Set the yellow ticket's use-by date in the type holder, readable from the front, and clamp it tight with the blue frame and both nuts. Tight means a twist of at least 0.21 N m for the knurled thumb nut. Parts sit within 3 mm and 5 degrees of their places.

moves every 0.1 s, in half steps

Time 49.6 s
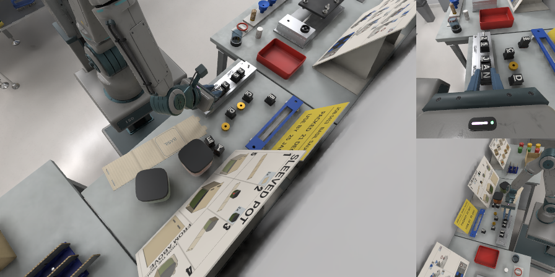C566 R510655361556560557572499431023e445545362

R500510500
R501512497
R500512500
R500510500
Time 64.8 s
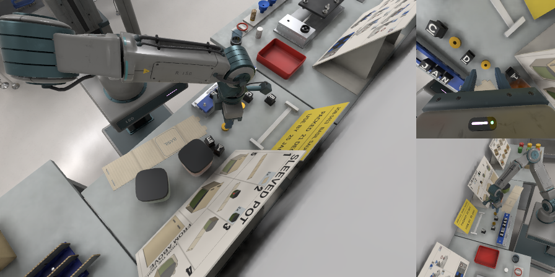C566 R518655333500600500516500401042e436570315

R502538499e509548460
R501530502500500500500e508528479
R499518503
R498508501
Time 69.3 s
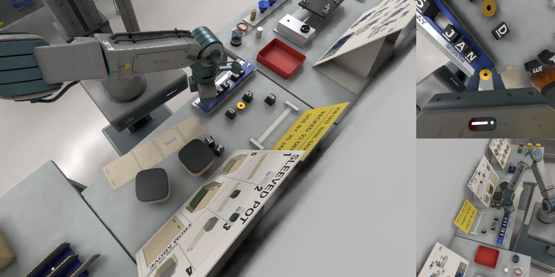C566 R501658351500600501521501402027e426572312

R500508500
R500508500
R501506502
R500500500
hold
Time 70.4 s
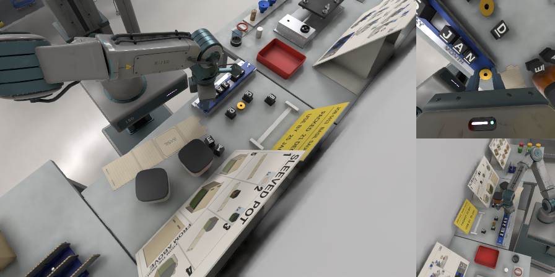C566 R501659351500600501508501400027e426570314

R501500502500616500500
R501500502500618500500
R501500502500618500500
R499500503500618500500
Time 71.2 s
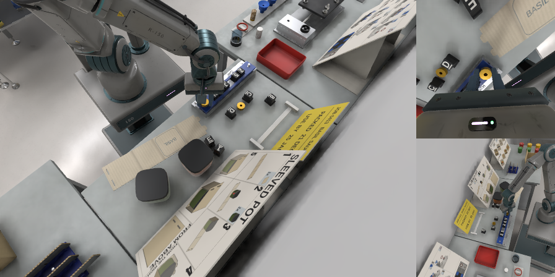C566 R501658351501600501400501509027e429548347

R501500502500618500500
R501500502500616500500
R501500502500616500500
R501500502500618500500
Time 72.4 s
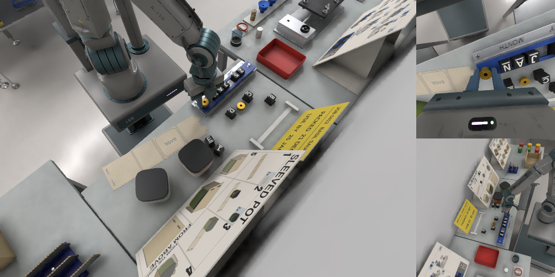C566 R501658351501600499591500542027e436542371

R501500502502618499500
R501500502502618499500
R501500502502618499500
R501500502502616499500
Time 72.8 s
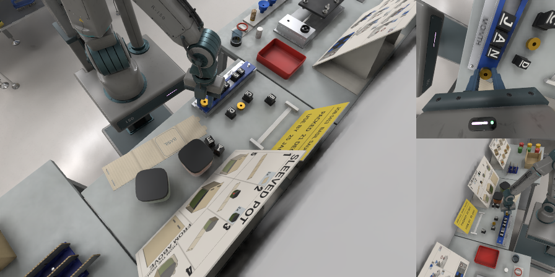C566 R501658351500600500590499457027e437542372

R501500502502616499500
R501500502500610500500
R501500502500570500500
hold
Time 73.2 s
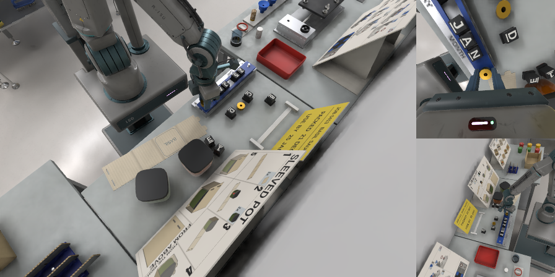C566 R501658351500600500539500408026e438542373

hold
hold
R501500502500500500514
R501500502500500500510
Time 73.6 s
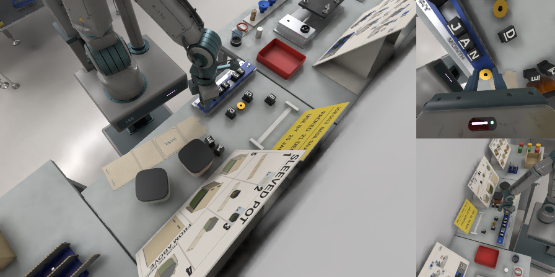C566 R501658351500600500537500407040e438542373

hold
hold
R499500498500478500500
R500500500500442500500
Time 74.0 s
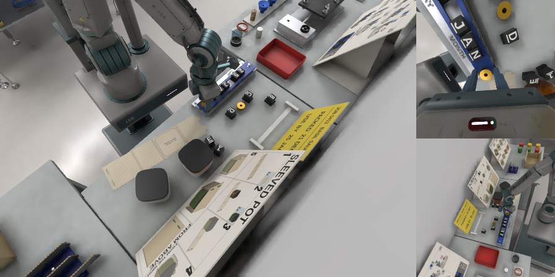C566 R501658351500600500548500412036e438542373

R500500500500412500500
R500500500500396500500e496500489
R500500500500388500500
R499500498500386500500
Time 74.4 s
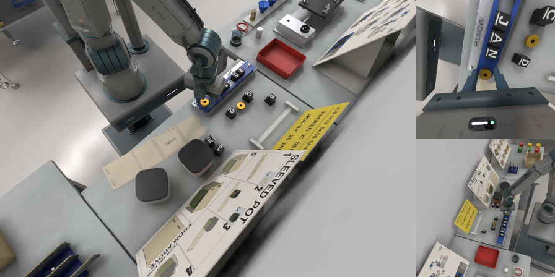C566 R501658351501600500596499471036e437542371

R500502500500386500500
R500500500500386500500
R500500500500384500500
R500500500500384500500
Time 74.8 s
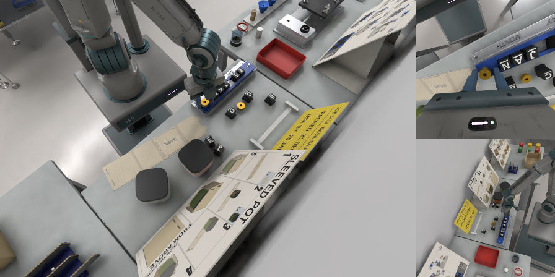C566 R501659351501600500585499553036e437542370

R500500500500386500500e495502487
R500500500500386500500
R498500501499386498500
R500500500499386498500e493502484
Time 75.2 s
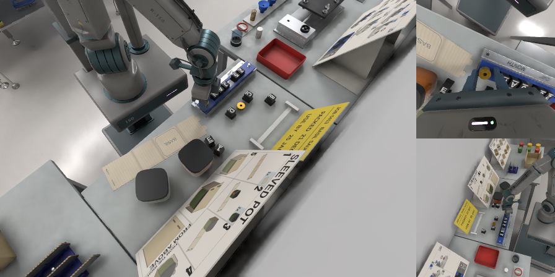C566 R501659351502600500517499599036e436542368

R500500500498384501500
R500500500498384501500
R498500501500386500500
R498500501500386500500e485508460
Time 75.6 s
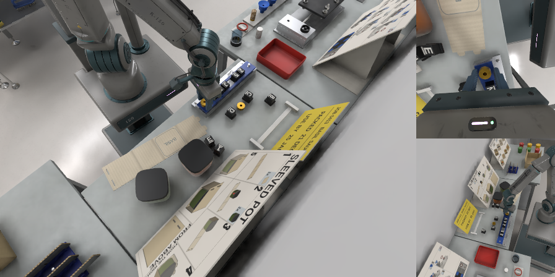C566 R501659351501600501437500577036e434543362

R499500498500386500500
R501498497499386498500
R500498500499386498500e479522429
R500500500500386500500
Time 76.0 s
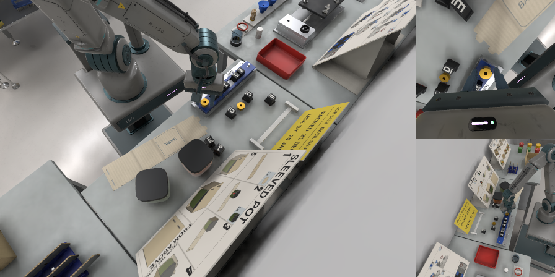C566 R501658351501600501400501503036e430546350

R499500498500386500500
R500500500499386498500
R500500500497386499500
R500500500498386501500
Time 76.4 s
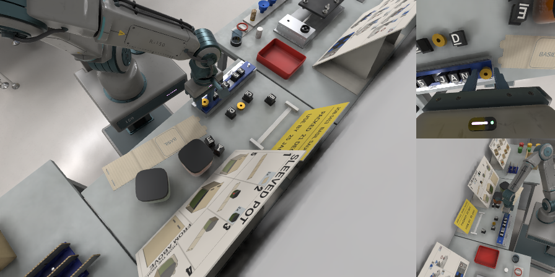C566 R501659351501600501432501427036e427555331

R500500500500386500500
R500500500500386500500
R500500500500404500500
R500500500500432500500
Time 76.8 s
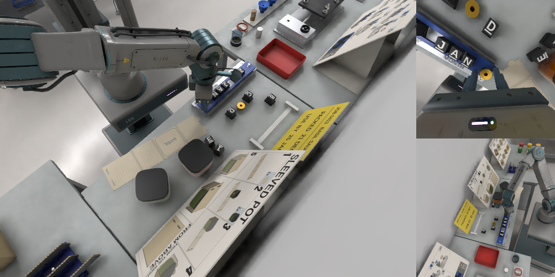C566 R501659351500600501501501400036e426568316

R500500500500462500478
hold
R501500502500498500500
hold
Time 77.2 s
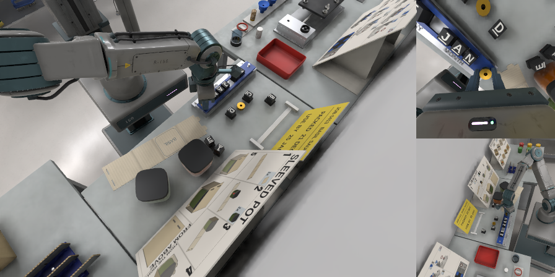C566 R501659351500600501512501401026e426571313

R501500502500526500500
R501500502500572500500
R501502502500604500500
R501502502500614500500
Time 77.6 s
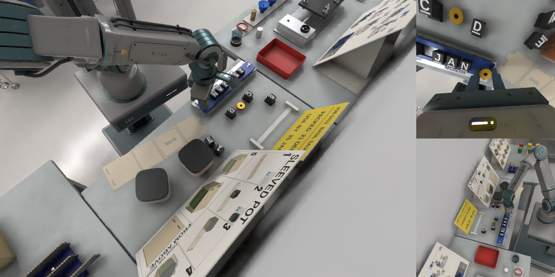C566 R501659351500600501459501409026e426564321

R501502502500616500500e505438583
R501502502500618500500
R501502502500616500500
R501502502502616499500
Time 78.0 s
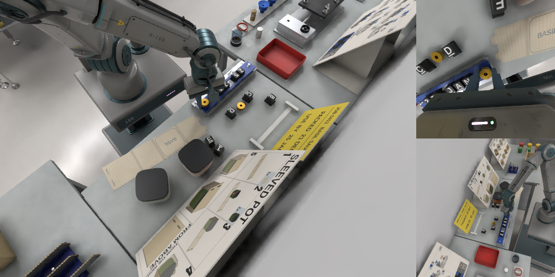C566 R501658351501600501404501472026e428552338

R501502502502616499500
R501502502500616500500
R501502502500616500500
R501502502500616500500
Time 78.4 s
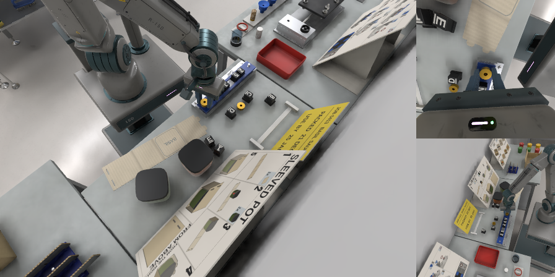C566 R501658351501600500417501555026e431545355

R502502503500616500500
R502502503502614499500
R502502503502614499500
R502502503502616499500
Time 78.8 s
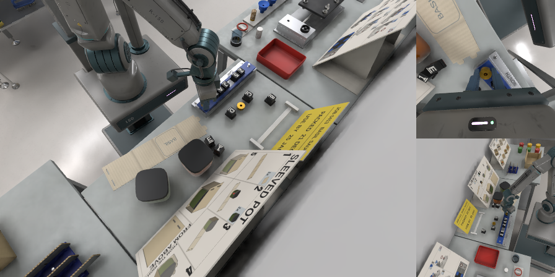C566 R501658351501600500487500599026e434542366

R502502503502616499500
R502502503503616501500
R502502503503616501500
R502502503502616499500
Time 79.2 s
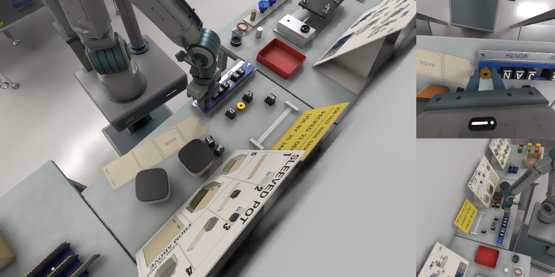C566 R501658351501600499567500574026e436542369

R502502503502616499500
R502502503502614499500
R502502503502614499500
R502502503502616499500
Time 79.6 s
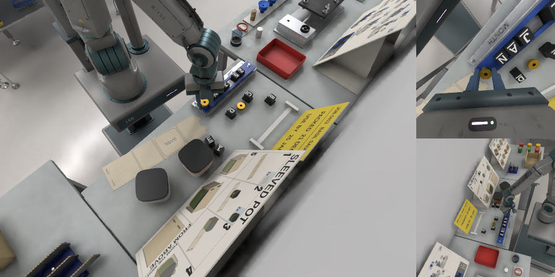C566 R501658351500600499600500498026e437542371

R502502503502616499500
R502502503502616499500
R502502503502616499500
R502502503502616499500
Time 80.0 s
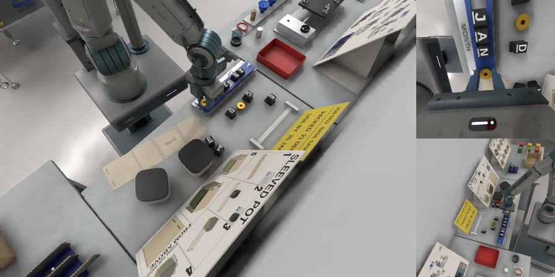C566 R501658351500600500563500423026e438542372

R502502503500590500500
R502502503500544500500
hold
hold
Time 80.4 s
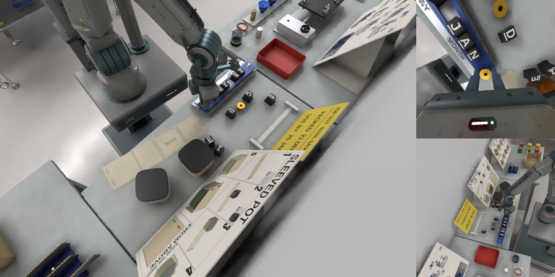C566 R501659351500600500537500407026e438542373

R500500500500500500500
hold
hold
hold
R501500502500498500514
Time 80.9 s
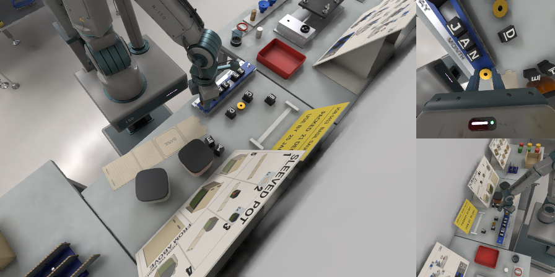C566 R501658351500600500537500407026e438542373

R501500502500498500510
R500500500500498500500
R500502500500468500500
R501502502500432500500
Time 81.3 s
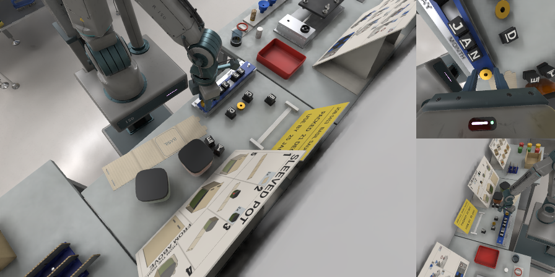C566 R501659351500600500545500411036e438542372

R499502503500406500500
R498500501500392500500
R499500498500386500500
R500500500500384500500
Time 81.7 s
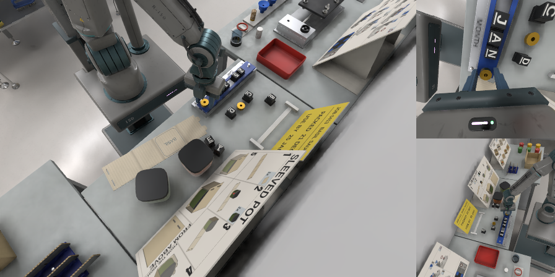C566 R501659351500600499594499467036e438542372

R500500500500384500500
R500500500500386500500
R500500500500386500500
R500500500500384500500
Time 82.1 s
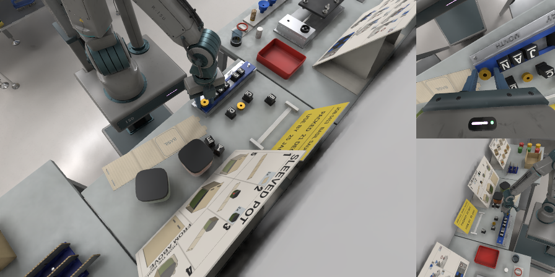C566 R501659351501600500587499549036e437542372

R500500500500384500500e495502487
R500500500500384500500
R499500498500386500500
R500500500500386500500
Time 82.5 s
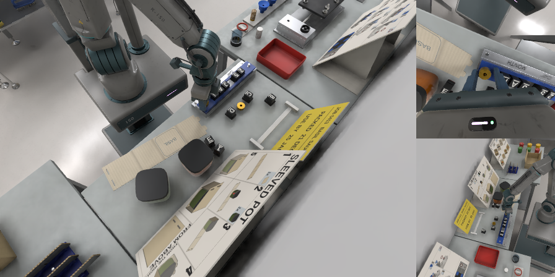C566 R501659351501600500520499598036e436542369

R500500500500386500500
R500500500499384498500
R500500500499384498500e493502484
R498500501498386501500
